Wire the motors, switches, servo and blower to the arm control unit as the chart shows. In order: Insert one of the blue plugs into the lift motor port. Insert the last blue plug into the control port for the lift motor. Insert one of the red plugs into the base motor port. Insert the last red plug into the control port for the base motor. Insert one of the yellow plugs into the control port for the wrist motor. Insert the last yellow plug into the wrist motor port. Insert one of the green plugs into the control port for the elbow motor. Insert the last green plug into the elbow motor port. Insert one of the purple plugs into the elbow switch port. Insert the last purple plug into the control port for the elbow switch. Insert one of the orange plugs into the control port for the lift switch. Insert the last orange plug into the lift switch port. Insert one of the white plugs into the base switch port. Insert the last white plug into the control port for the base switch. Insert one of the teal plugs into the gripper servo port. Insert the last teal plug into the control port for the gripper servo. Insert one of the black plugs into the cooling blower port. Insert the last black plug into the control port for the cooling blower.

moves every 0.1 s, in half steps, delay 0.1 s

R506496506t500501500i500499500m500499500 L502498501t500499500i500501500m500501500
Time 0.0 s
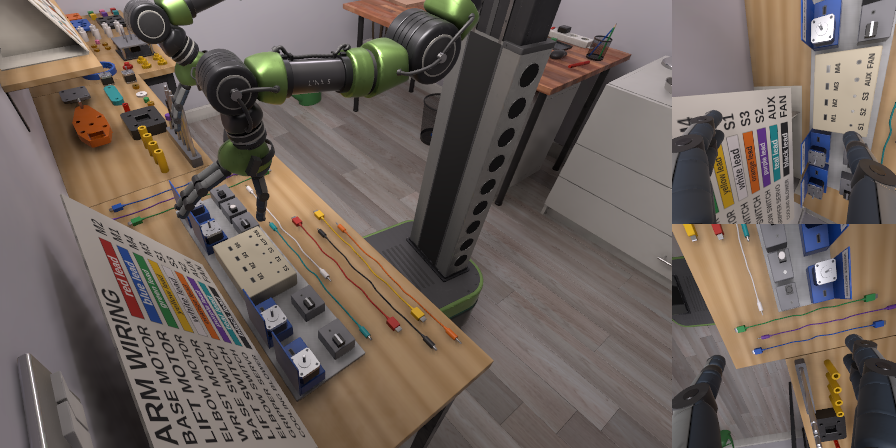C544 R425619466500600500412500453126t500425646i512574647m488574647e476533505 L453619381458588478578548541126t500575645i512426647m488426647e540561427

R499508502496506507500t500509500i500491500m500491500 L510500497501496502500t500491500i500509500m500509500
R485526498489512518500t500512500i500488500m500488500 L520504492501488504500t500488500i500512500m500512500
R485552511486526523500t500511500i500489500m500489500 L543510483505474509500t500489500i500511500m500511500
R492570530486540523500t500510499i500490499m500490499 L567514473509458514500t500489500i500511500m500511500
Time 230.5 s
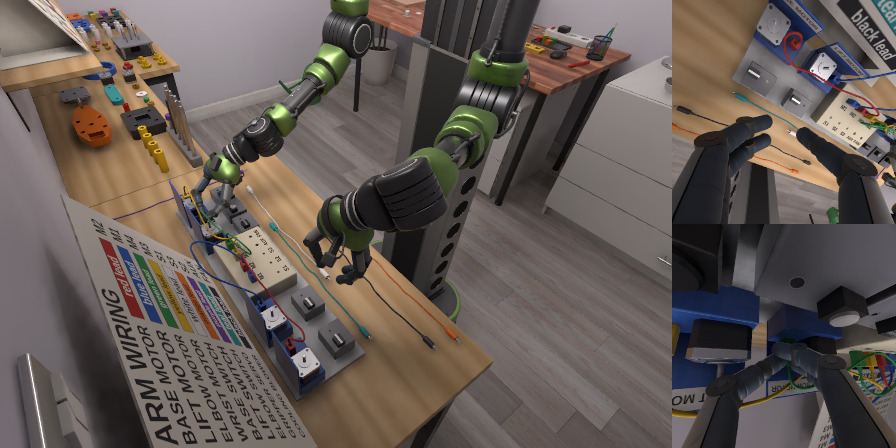C544 R425660423468559426593505463000t500494642i512496643m488514648e510586514 L503631360485598509411482541026t500522645i512479647m488479647e572586421

hold
hold
R499504504502500501500
R500500500501500502500t500517490i500489494
Rt500511494i500496497m500482491
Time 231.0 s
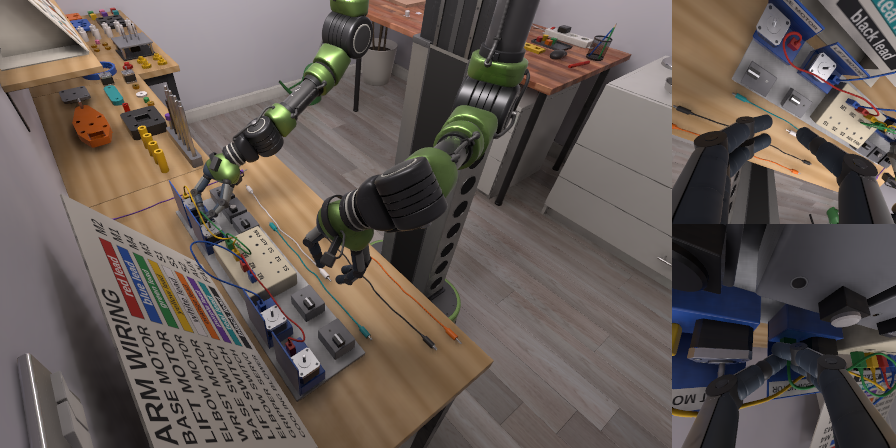C544 R425660423467560427593505463000t500494642i512496643m488514648e510586514 L502631360485598509411482541026t500522645i512479647m488479647e572586421

Rt500498501i500510502m500494496
R501500502500500500500t500488504i500519504m500503499
Rt500487504i500518504m500504499
Rt500488503i500518504m500503499
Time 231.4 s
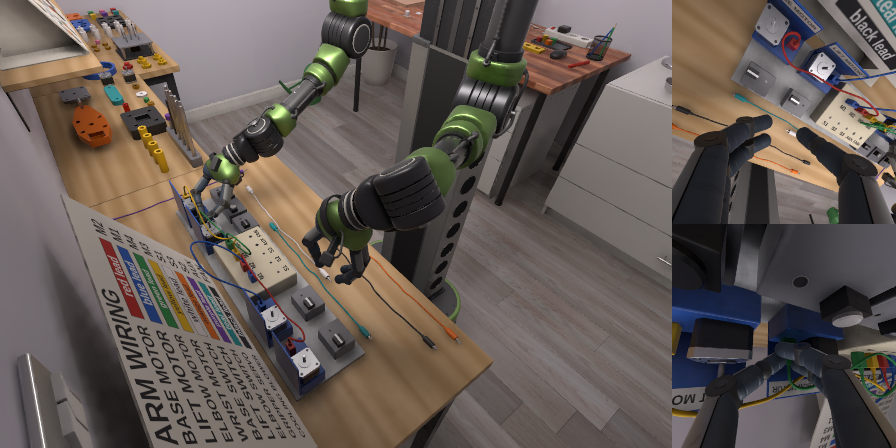C544 R425660423467560427593505463006t500487644i512504643m488517647e510586514 L502631360485598509411482541026t500522645i512479647m488479647e572586421

Rt500492501i500518504m500502499
Rt500494501i500506501
R498496501t500495501i500501500m500501500
R499492504t500495501m500499500
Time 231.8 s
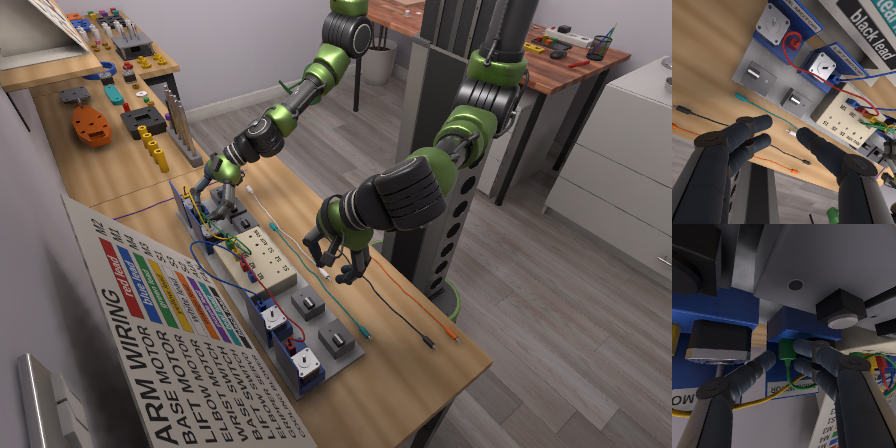C544 R426660423467560427593506463020t500482645i512519647m488518646e510586514 L502631360485598509411482541026t500522645i512479647m488479647e572586421

R500484508
R503470518
R511456528500500500500
R527446542t500502500
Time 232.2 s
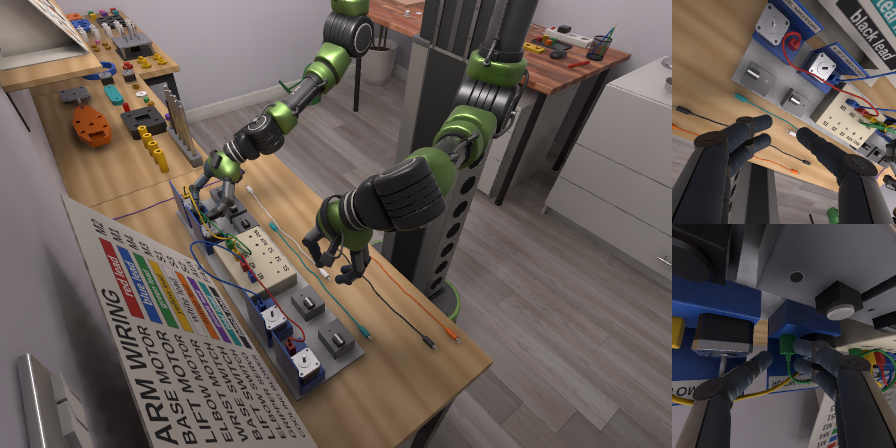C544 R426656424467560427593505463023t500478646i512518646m488517646e513586518 L502631360485598509411482541026t500522645i512479647m488479647e572586421

R543444552t500503499
R555454563502498501500
R558470566505496503500
R553492565509494503500t500501500
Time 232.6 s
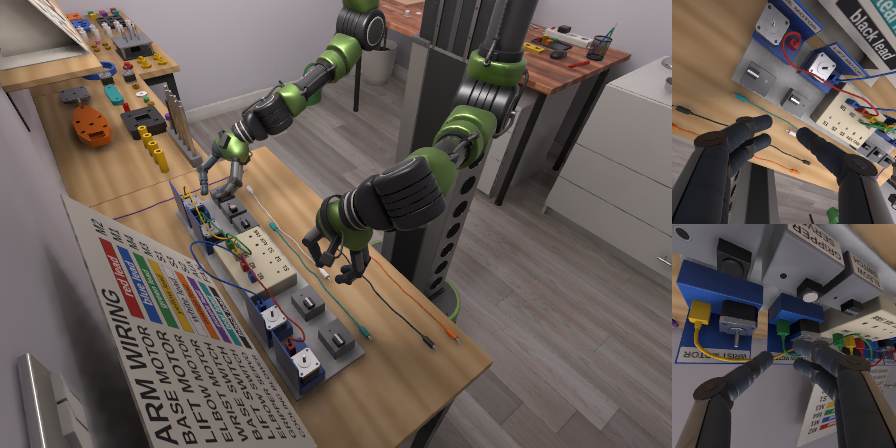C544 R433647433467560427593506463020t500480645i512518646m488517646e523583529 L502631360485598509411482541026t500522645i512479647m488479647e572586421

R545506557511492503500
R529516546511492503500
R516518533509492503500
R508514520
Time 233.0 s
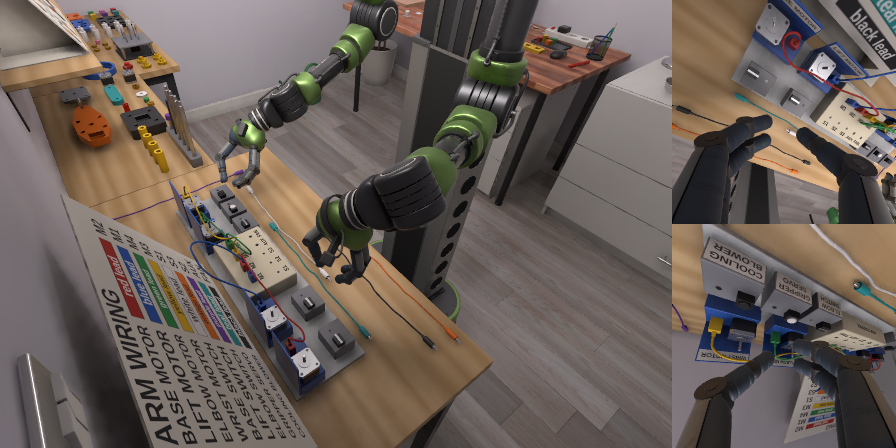C544 R441649444469565431594511468020t500481645i512518646m488517646e529581535 L502631360485598509411482541026t500522645i512479647m488479647e572586421

hold
R501500504502500499500
hold
hold
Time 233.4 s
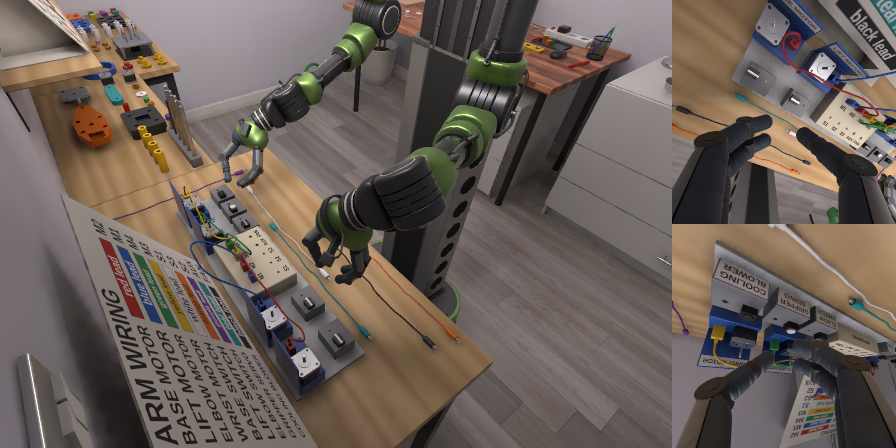C544 R441650445470566431595511470020t500481645i512518646m488517646e530581535 L502631360485598509411482541026t500522645i512479647m488479647e572586421

hold
hold
Lt500508503i500492502m500492502
Lt500525505i500476504m500476504
Lt500539503i500463503m500463503
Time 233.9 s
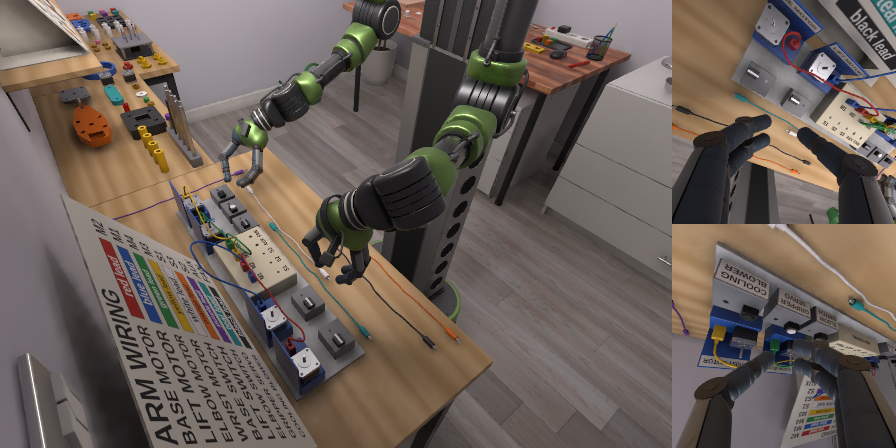C544 R441650445470566432595511469020t500481645i512518646m488517646e530581535 L502631360485598509411482541042t500530648i512472649m488471649e572586421

R502500501 Lt500544498i500455498m500455498
hold
Lt500517496
hold
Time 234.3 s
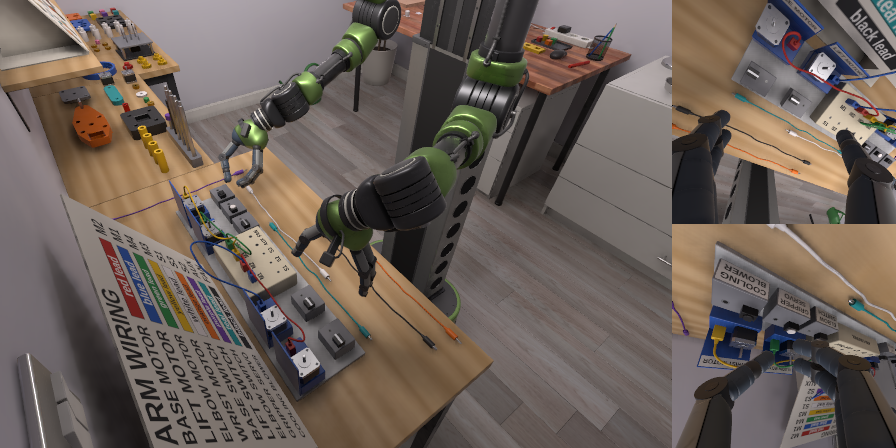C544 R441650445470566432595511469020t500481645i512518646m488517646e530581535 L502631360485598509411482541126t500573647i512429648m488428648e572586421

hold
Rm500501500
Rt500492503i500507503m500508503
Rt500474506i500525505m500525505
Rt500458504i500544503m500545503
Rt500456499i500547498m500547498
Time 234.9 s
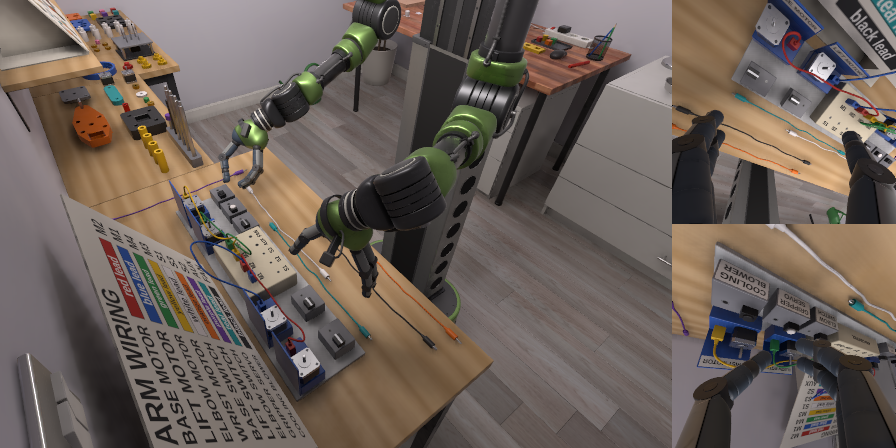C544 R441650445470566432595511469048t500466650i512532651m488531650e530581535 L502631360485598509411482541126t500574646i512427647m488427647e572586421

Rt500468495i500535495m500535495
Rt500481494i500518495
Rt500491497
hold
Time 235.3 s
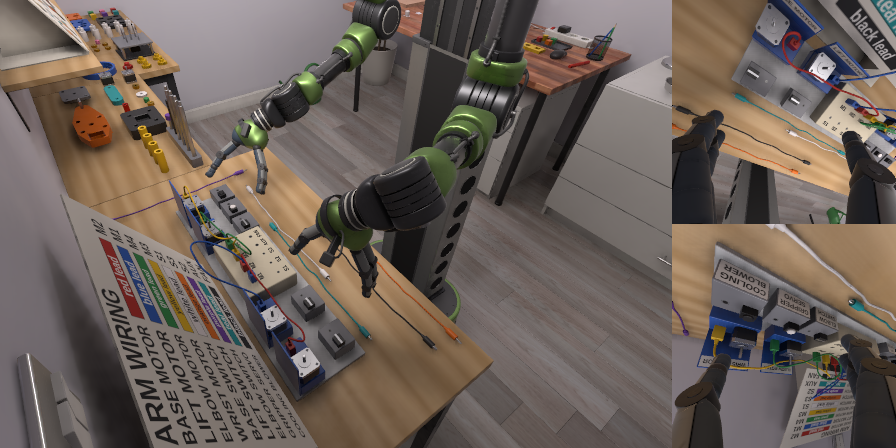C544 R441650445470566432595511469126t500427646i512572647m488572647e530581535 L502631360485598509411482541126t500574646i512427647m488427647e572586421

R501498502t500504500i500497500m500497500 Lt500496500i500503500m500503500
R497494503502500501500t500512500i500488500m500488500 Lt500489500i500511500m500511500
R496488507505502503500
R491480513510504505500t500510499i500490499m500490499 Lt500490499i500510499m500510499
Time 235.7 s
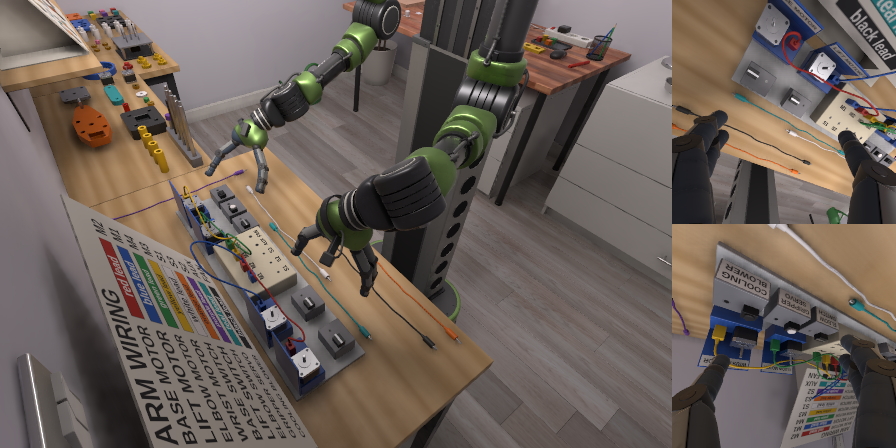C544 R441649445469567433594512469112t500435646i512563647m488563647e530581535 L502631360485598509411482541113t500566646i512436648m488436647e572586421

R489472518517506507500t500510499i500490499m500490499 Lt500490499i500509499m500510499
R487464525523508508500t500511500i500489500m500489500 Lt500490499i500510499m500510499
R490460530527508506500t500512500i500488500m500488500 Lt500489500i500511500m500511500
R492460536528510504500t500512499i500487498m500487498 Lt500488500i500512500m500512499
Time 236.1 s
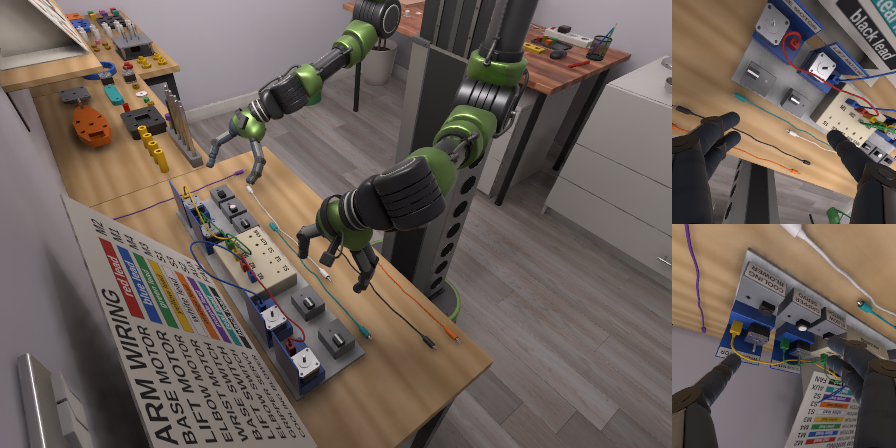C544 R438643450463575445592521467084t500449646i512550647m488550647e530580537 L502631360485598509411482541086t500552645i512449647m488449646e572586421

R493464538530510501500t500512495i500488494m500488494 Lt500488495i500512495m500513495
R491472540529512498500t500512489i500487488m500487488 Lt500488491i500512491m500512490
R490480543530512495500t500513485i500487486m500487486 Lt500487485i500513485m500513486
R489488545529512491500t500512489i500489490m500489490 Lt500488488i500512488m500511489
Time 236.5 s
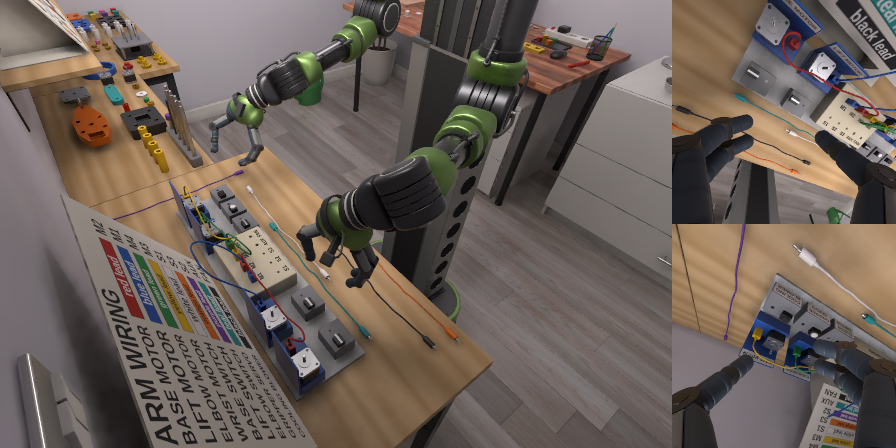C544 R437639457461583459590525465054t500463636i512534636m488534636e530580537 L502631360485598509411482541057t500538637i512464638m488464637e572586421

R487494546528514489500t500511494i500490495m500490495 Lt500489492i500511492m500511493
R485498546528514487500t500510497i500491498m500491498 Lt500489497i500510497m500510497
R485498546527516485500t500511499i500488499m500489499 Lt500489499i500512499m500511499
R484500545526514482500t500503498i500498499m500498499 Lt500498499i500502500m500502499
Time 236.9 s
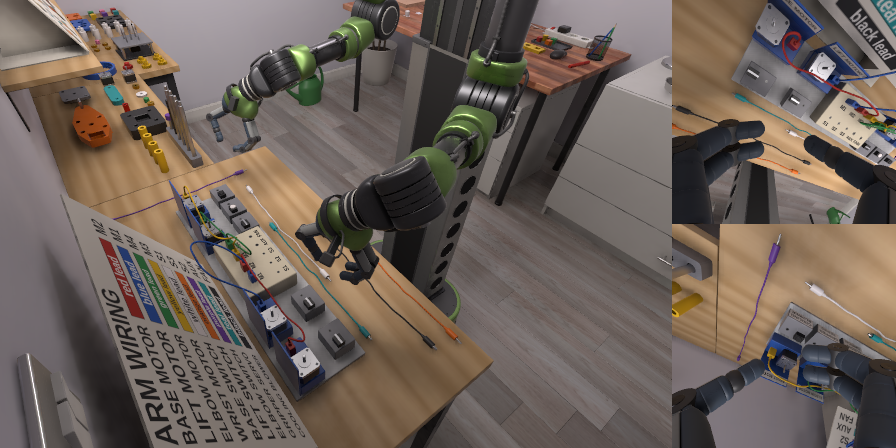C544 R434638466467592480589524461027t500477629i512521631m488521631e528581534 L502631360485598509411482541028t500523629i512478630m488478631e572586421

R488502541525514480500t500508496i500494498m500494498 Lt500492496i500506498m500506498
R488508537525512480500t500502500i500499500m500499500 Lt500497500i500502500m500502500
R489514533525510478500t500507498i500494499m500494499 Lt500492497i500506498m500506498
R489520524524508476500t500500502i500498501m500498501 Lt500500502i500502501m500502501
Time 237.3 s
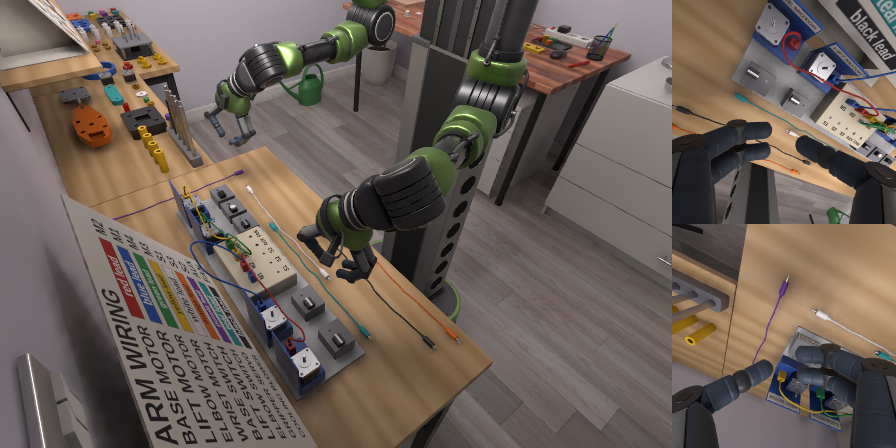C544 R432640473479598496589518458018t500482628i512517630m488518630e524583527 L502631360485598509411482541019t500518627i512482629m488482629e572586421

R491524519523508474500t500502499i500498499m500497499 Lt500497500i500502500m500502500
R493528517522506475500t500507497i500494498m500494498 Lt500493497i500506498m500506498
R494528514522506475500t500501500i500499500m500499500 Lt500499500i500501500m500501500
R494528514521504473500t500503499i500497499m500497499 Lt500502502i500499501m500500501
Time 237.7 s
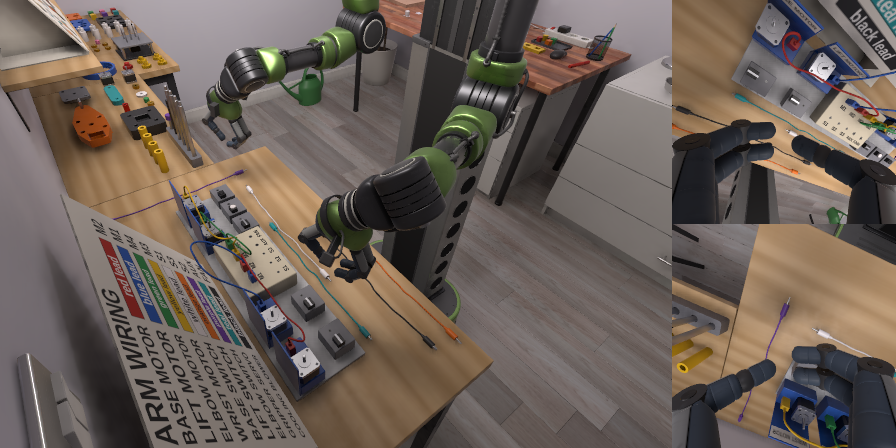C544 R431645476493599508590510457011t500486626i512514629m488514629e517585520 L502631360485598509411482541011t500514626i512486629m488485629e572586421

R493526512521504473500t500496503i500503502m500503502
R493526512518504471500
R493524511518504471500
R495526510518504471500
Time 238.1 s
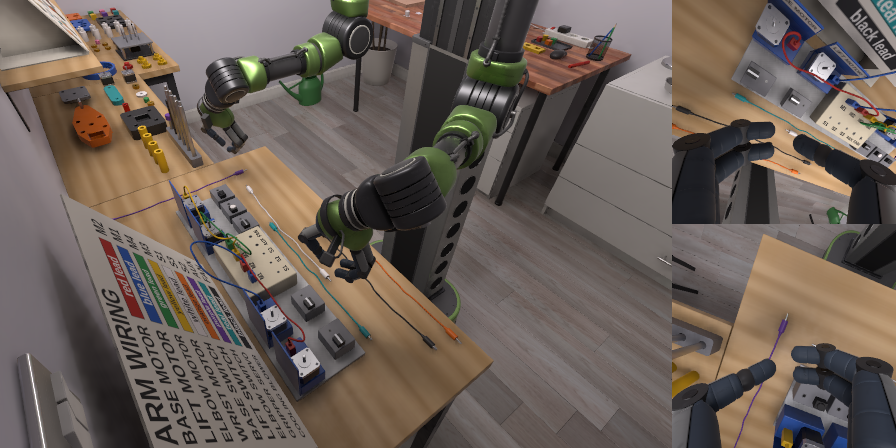C544 R430650478511598519589499455016t500483629i512516630m488516630e508586512 L502631360485598509411482541017t500518629i512483630m488484630e572586421

R495524510518502471500
R495524510517502472500
R494522508516504470500
R494522508516504470500
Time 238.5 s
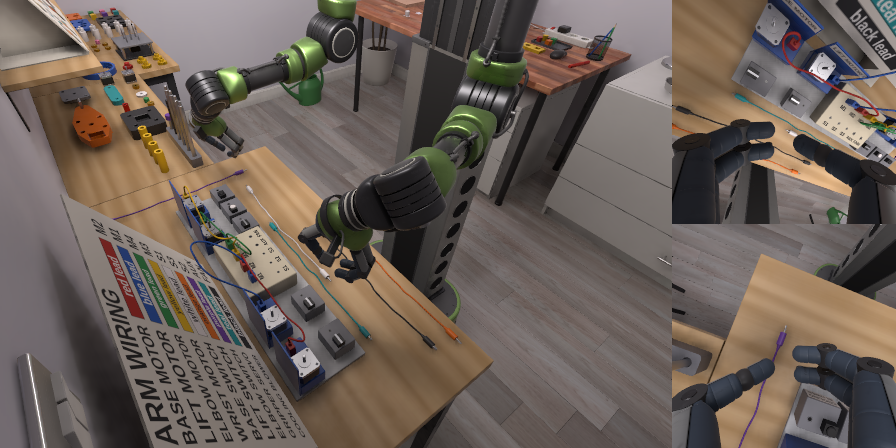C544 R429655480531590530587486452017t500482629i512517631m488517631e498585505 L502631360485598509411482541017t500518630i512483630m488484630e572586421

R494518506516502470500
R496514507515502473500
R498512507513502475500
R500516506512502478500
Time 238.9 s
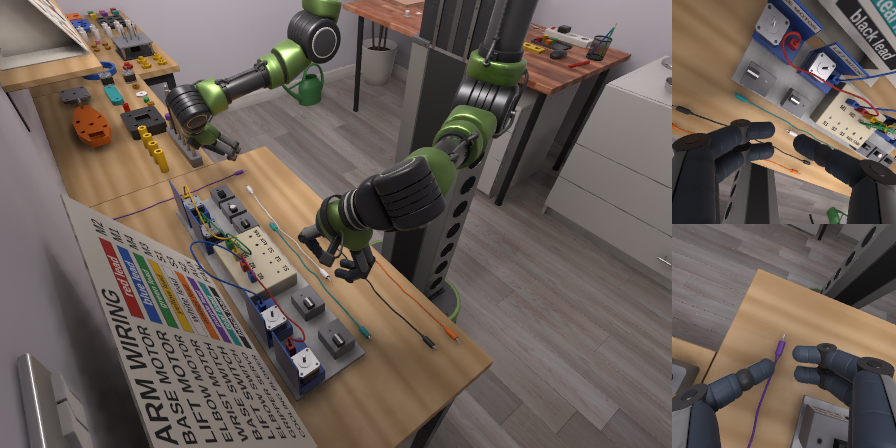C544 R429658481546580537583476449017t500482629i512517631m488517631e487582498 L502631360485598509411482541017t500518630i512483630m488484630e572586421

R499520504509502483500
R499522504
R501522504503500495500
R503520503
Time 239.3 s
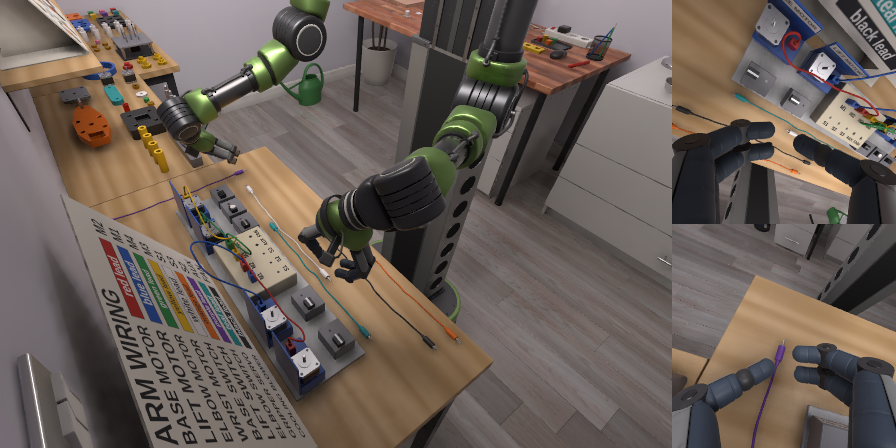C544 R429661482552576540581472448017t500482629i512517631m488517631e481580494 L502631360485598509411482541017t500518630i512483630m488484630e572586421

R502514501
R500508500
hold
hold
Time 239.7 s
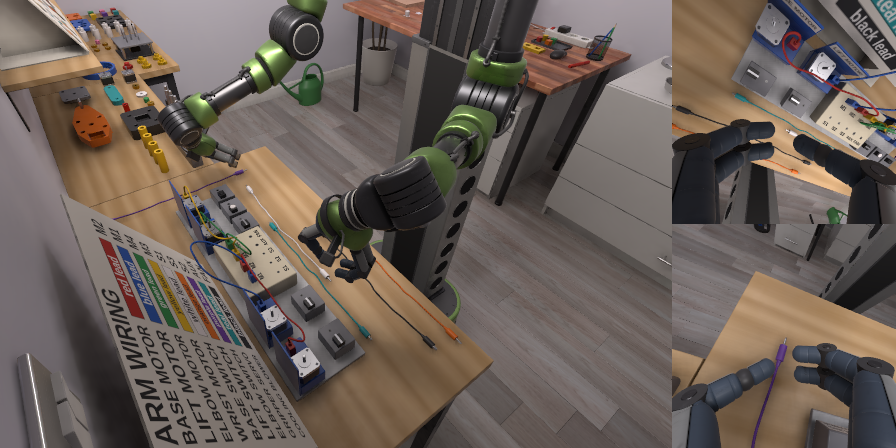C544 R429663482552576540581472448017t500482629i512517631m488517631e479579493 L502631360485598509411482541017t500518630i512483630m488484630e572586421

hold
R506508506
R511518509500502500500
R517534514500504500500
R519542515
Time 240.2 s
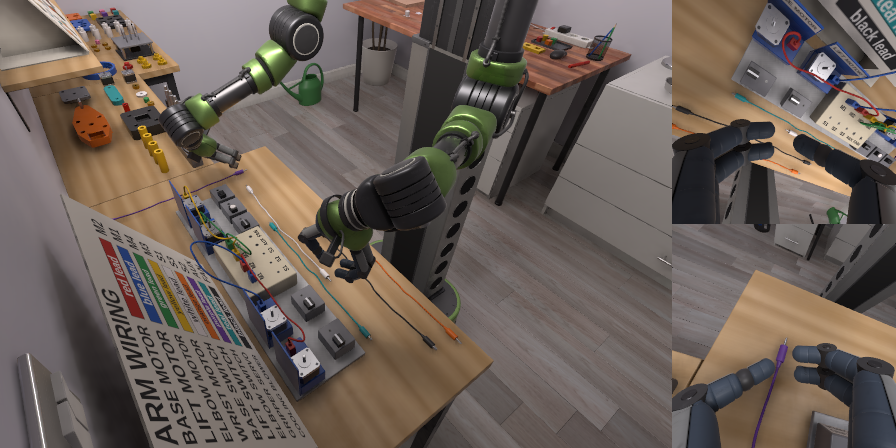C544 R430665483552575540580472447017t500482629i512517631m488517631e479579493 L502631360485598509411482541017t500518630i512483630m488484630e572586421

R517544514
R514538510
R508526506
R505518503
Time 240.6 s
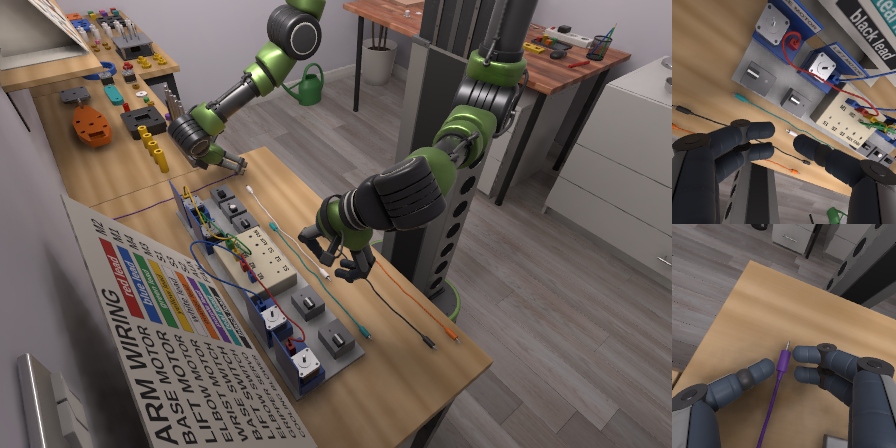C544 R432673485553575539580472447017t500482629i512517631m488517631e477578493 L502631360485598509411482541017t500518630i512483630m488484630e572586421

hold
R502504501
hold
Rt500502501i500496500m500496500
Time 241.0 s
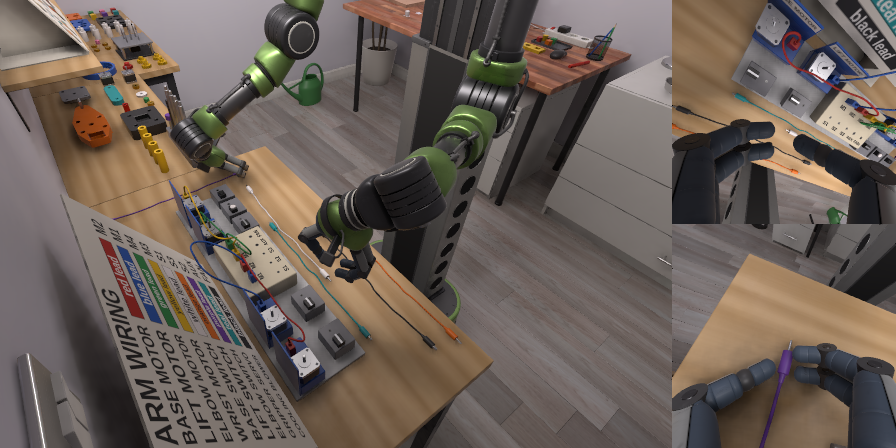C544 R432674485552576539580472447016t500484628i512517631m488517631e477578492 L502631360485598509411482541017t500518630i512483630m488484630e572586421

Rt500503501i500495500m500495500
Ri500495500m500495500
Rt500503501i500495500m500495500
Rt500504501i500495500m500495500
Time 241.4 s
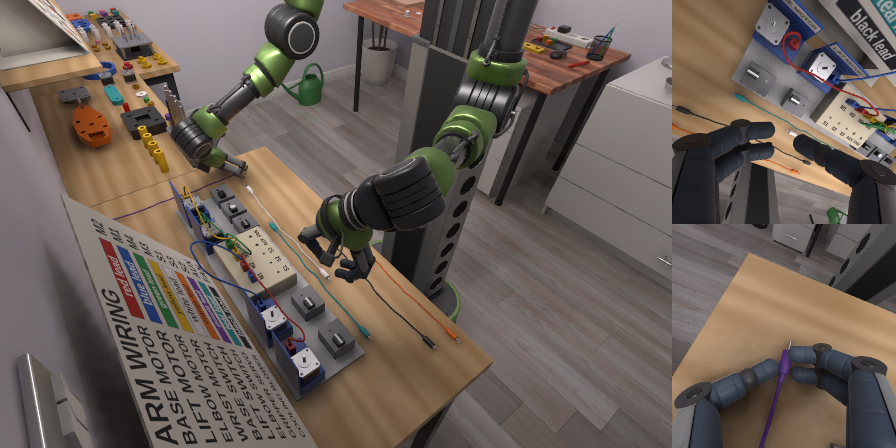C544 R433674485552576539580472447009t500487629i512512631m488514631e477578492 L502631360485598509411482541017t500518630i512483630m488484630e572586421

Rt500504501i500495500m500495500
R501502504500502500500t500505500i500495500m500495500
Rt500501500i500495500m500497500
Rt500505496i500497497m500494497
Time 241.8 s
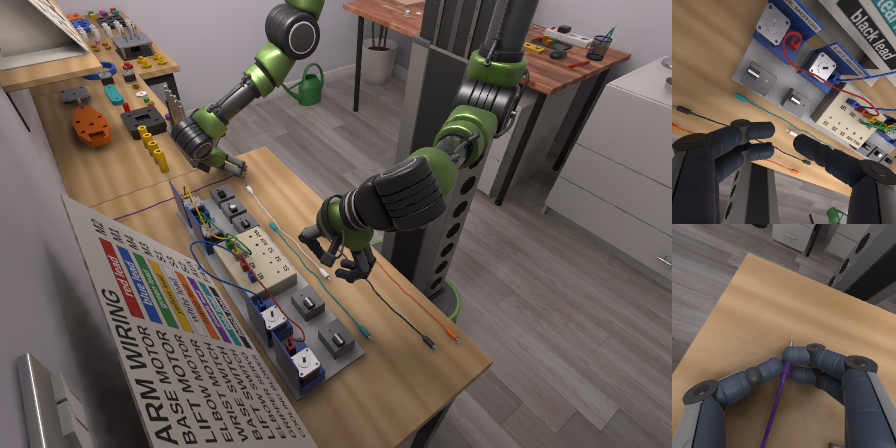C544 R433674484553576538579472446001t500491630i512505631m488513631e477578492 L502631360485598509411482541017t500518630i512483630m488484630e572586421

Rt500511492i500493495m500489494
Rt500515488i500491492m500485491
Rt500512491
Ri500493496m500483491
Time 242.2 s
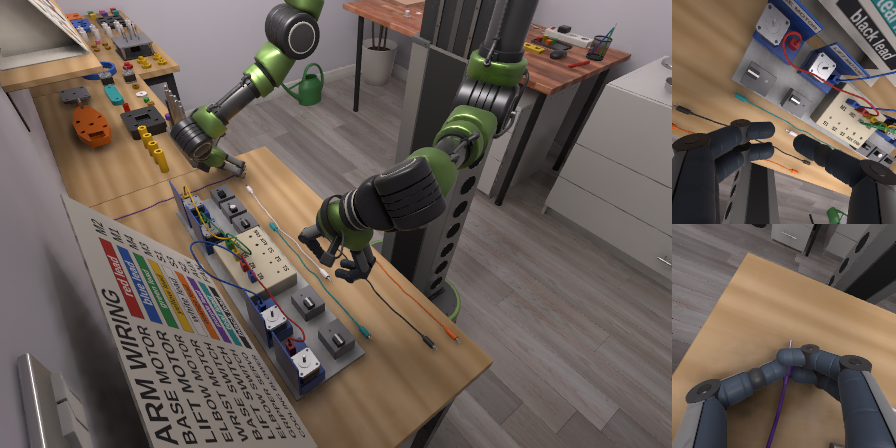C544 R433674485553576538579472446000t500495626i512501626m488514631e477578492 L502631360485598509411482541017t500518630i512483630m488484630e572586421

Rt500510494
hold
R501494502
R501484502
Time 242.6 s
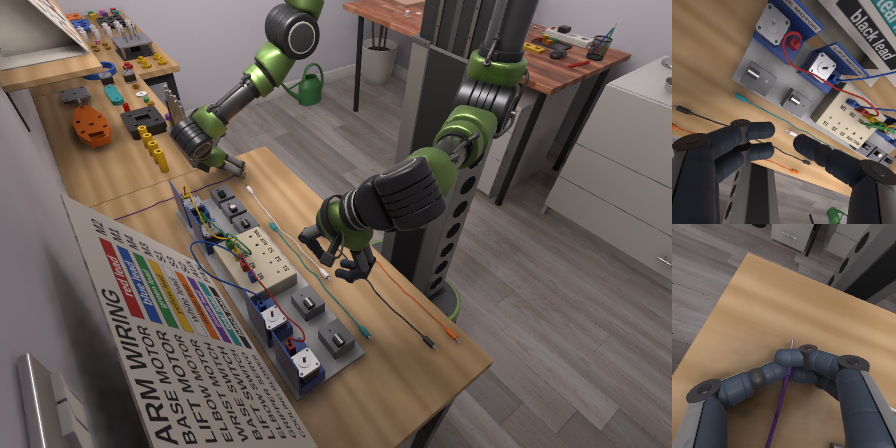C544 R433674485553576538579472446000t500495626i512500627m488513631e477578492 L502631360485598509411482541017t500518630i512483630m488484630e572586421

R502470501m500483490
R502458501t500508496i500496498m500485491
R503458503t500504499i500499500m500488493
R503466503t500502500i500500501m500489494
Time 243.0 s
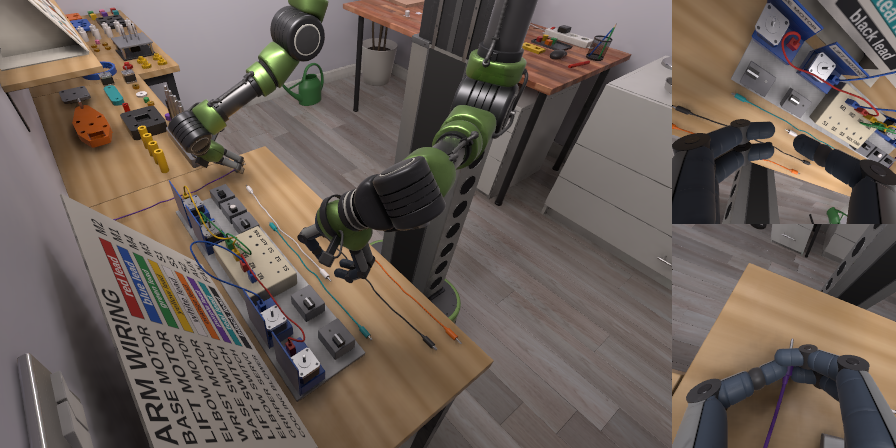C544 R433667485553576538579472446000t500494627i512501628m488512631e481580495 L502631360485598509411482541017t500518630i512483630m488484630e572586421

R502480501
Rt500503499
hold
hold
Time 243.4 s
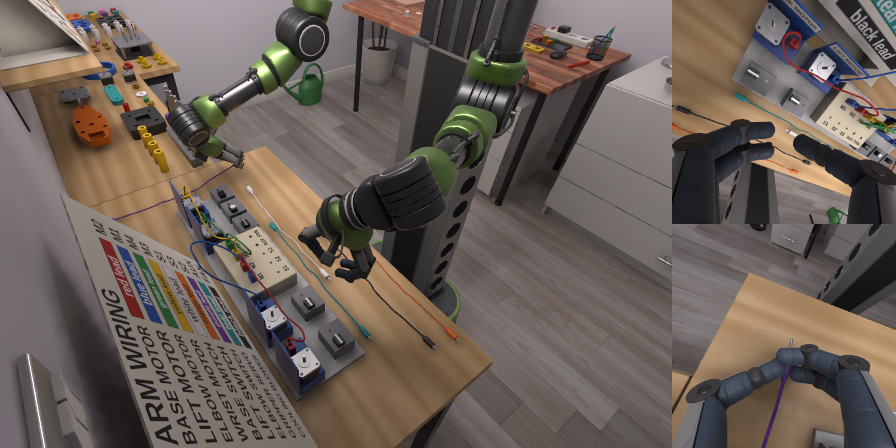C544 R433666485553576538579472446000t500493628i512501629m488512632e482581496 L502631360485598509411482541017t500518630i512483630m488484630e572586421

hold
R503494503499496504500
R503486503499494511500
R508470506500490519500
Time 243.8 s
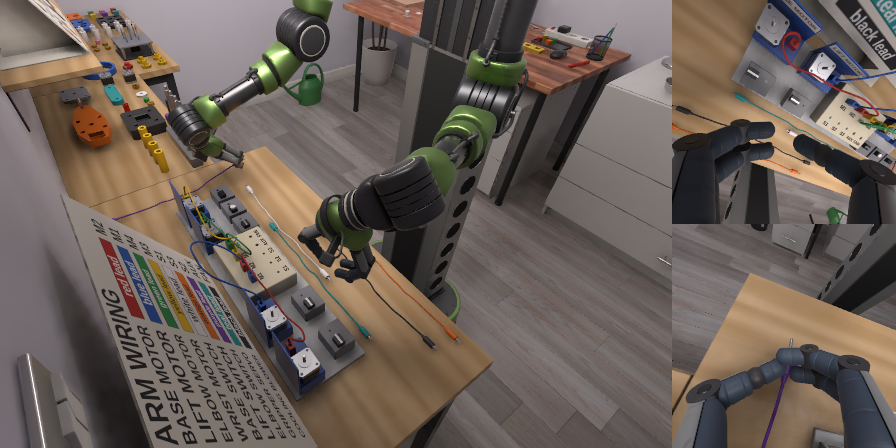C544 R433665485550577539581474448000t500493628i512501629m488512632e485581497 L502631360485598509411482541017t500518630i512483630m488484630e572586421

R514452510500486527500
R522426518501482537500
R530402524503480543500t500505498i500498498m500488492
R537378531503480545500t500507497i500497498m500487491
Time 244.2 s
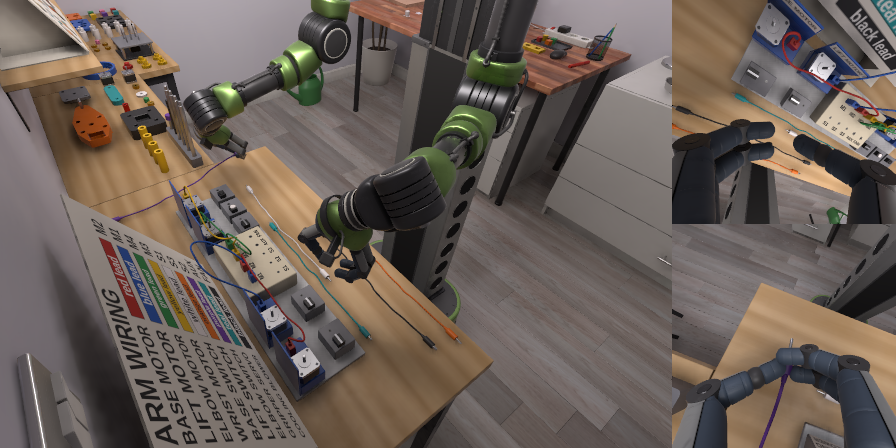C544 R435654487529585544589492456000t500493628i512501628m488512632e501585507 L502631360485598509411482541017t500518630i512483630m488484630e572586421

R540364534507480544500t500508496i500496497m500485490
R540356536509482543500t500509494i500495496m500484488
R540352536513482544500t500511493i500494495m500483487
R538352536513484542500i500493495m500482487
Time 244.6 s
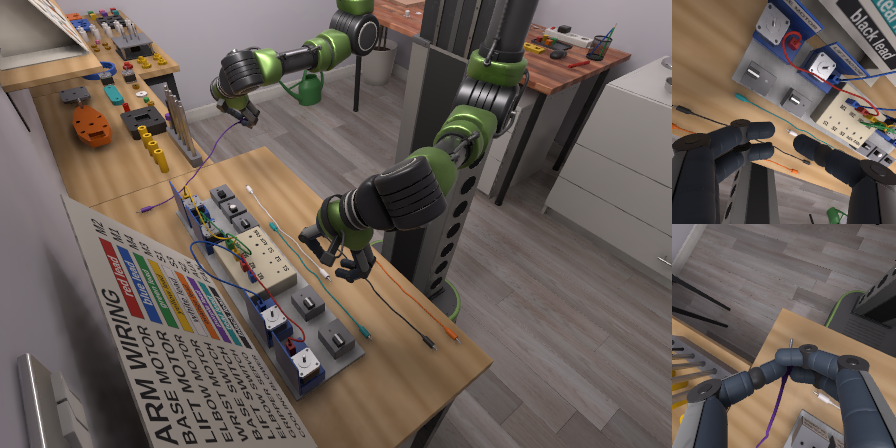C544 R441629493499587549592519467000t500494628i512500627m488512631e517585522 L502631360485598509411482541017t500518630i512483630m488484630e572586421

R538352536513486542500m500481487
R538354536508488539500
R541364531505488538500
R543392516496486535500
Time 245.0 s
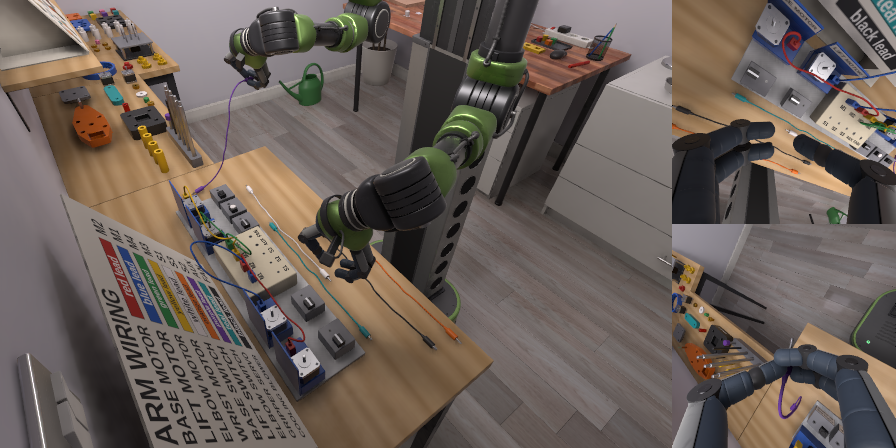C544 R448600499471580552586546477000t500494628i512500627m488512632e524582536 L502631360485598509411482541017t500518630i512483630m488484630e572586421

R545426497488480531500
R546472471477470526500
R545510449468462518500
R541546429466456511500t500511494m500481486
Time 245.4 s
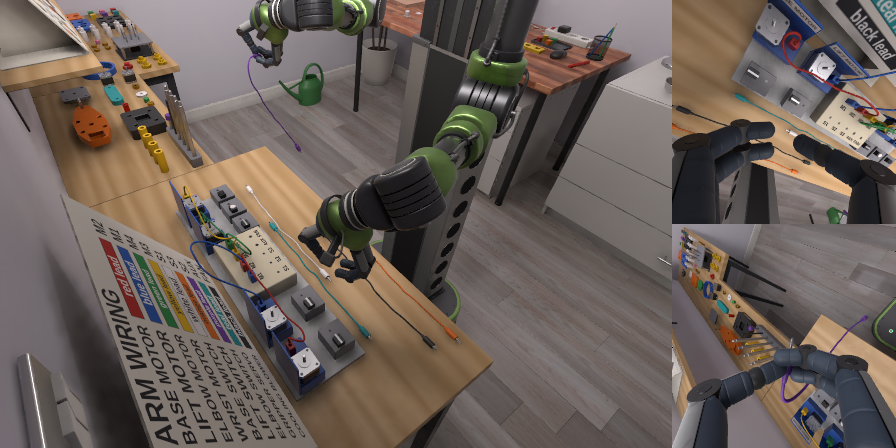C544 R455595494452580537581556484000t500494628i512500627m488512631e520576552 L502631360485598509411482541017t500518630i512483630m488484630e572586421

R537568416466454504500
R531586403465456502500
R527598396465460500500
R523604390458468498500
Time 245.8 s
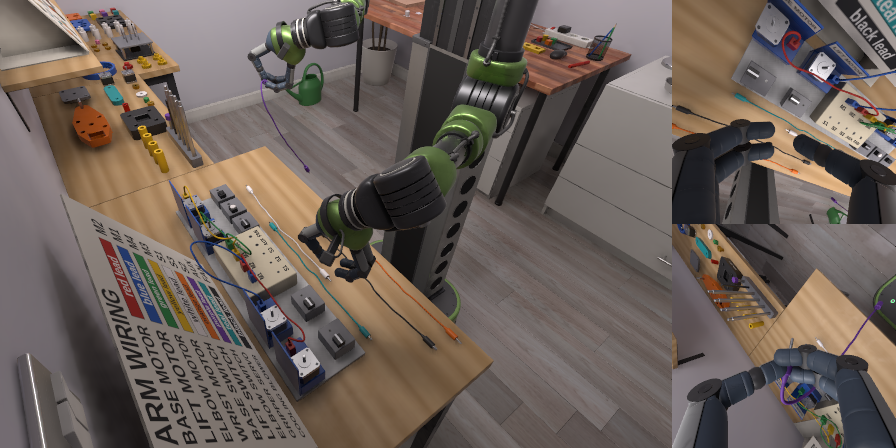C544 R460611475444583502582556495000t500494628i512500627m488512631e512574559 L502631360485598509411482541017t500518630i512483630m488484630e572586421

R519606390453478498500
R508602391446488494500t500511495m500480485
R493598389443494492500
R474592389444498488500
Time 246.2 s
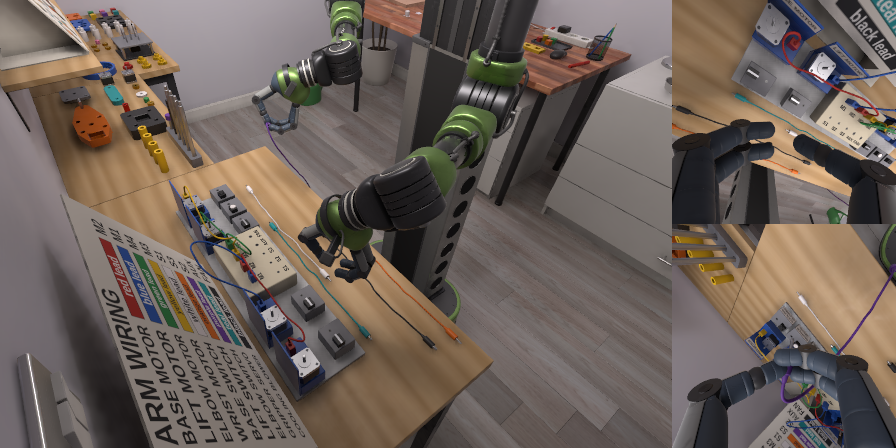C544 R461627457446580476584553486000t500495628i512500627m488512632e511577553 L502631360485598509411482541017t500518630i512483630m488484630e572586421

R457586388445500485500
R443582388449502484500
R436578394453502483500
R441576409459502483500
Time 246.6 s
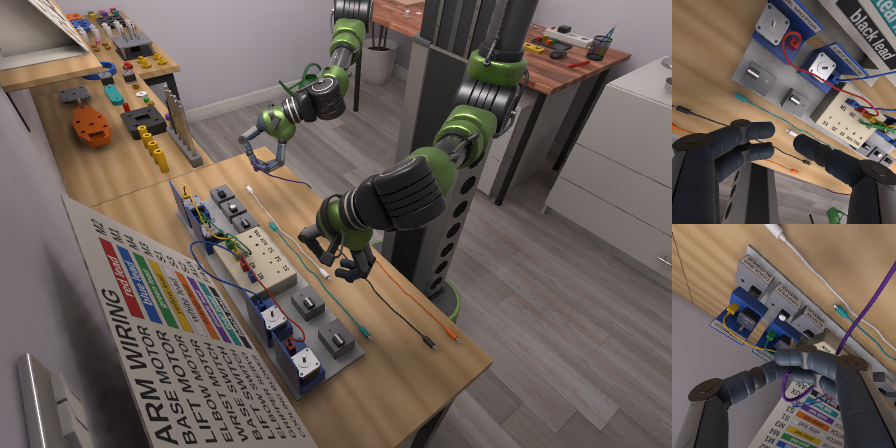C544 R450643434452572450588537470000t500495628i512500627m488512632e515582538 L502631360485598509411482541017t500518630i512483630m488484630e572586421

R451574429466500485500t500514488i500493495m500483490
R467568454478500488500
R482558474487500491500
R493542490
